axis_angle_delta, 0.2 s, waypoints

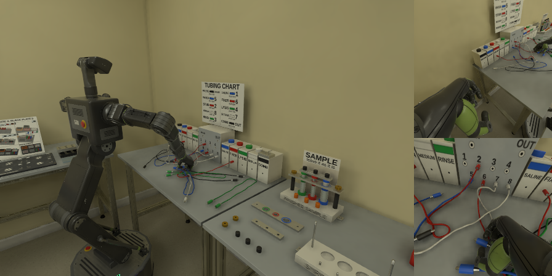R 353 -365 850, 7 45 -89, 90 -41 -14, 10, tips 17 29 107, 18 64 107, 7 44 74, -10 40 66, -22 39 60. L 423 376 1069, -25 -36 -90, -82 57 0, 17, tips 17 -25 106, 17 -70 108, 6 -43 74, -10 -41 66, -21 -39 60. Base. Camera -628 -1280 1445, 77 57 -28, 59 -81 -1

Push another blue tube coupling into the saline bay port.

right position: 0.0 0.1 -0.1; rotation: 0.23 0.75 0.62 0.2; gripper: 1.0; thumb: 0.0 0.0 0.0; index: 0.0 0.1 0.1; middle: 0.0 0.0 0.0; ring: 0.0 0.0 0.0; little: 0.0 0.0 0.0
left position: 0.0 0.0 0.0; rotation: -0.63 0.78 -0.02 0.1; gripper: 1.7; thumb: 0.0 0.0 0.0; middle: 0.0 0.0 0.0; ring: 0.0 0.0 0.0; little: 0.0 0.0 0.0
base: 0.0 0.0 0.0
